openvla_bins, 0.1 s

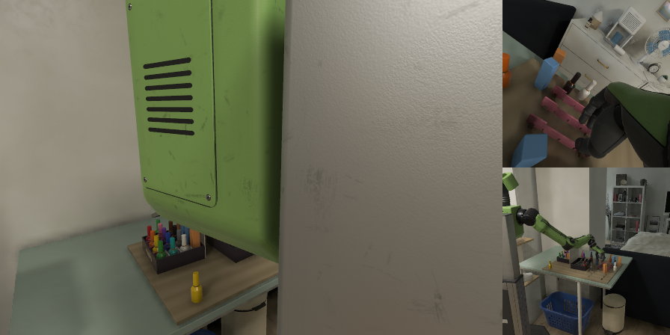R 60 170 1069, 4 98 21, 80 -16 57, 23, tips 15 28 124, 24 65 126, 6 65 125, -10 40 66. Base. Camera 1310, 0 -98 -22

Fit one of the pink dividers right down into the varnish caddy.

128 130 128 128 128 128 60 128 128 128 128 128 128 128 128 128 128 128 128 128 128 128
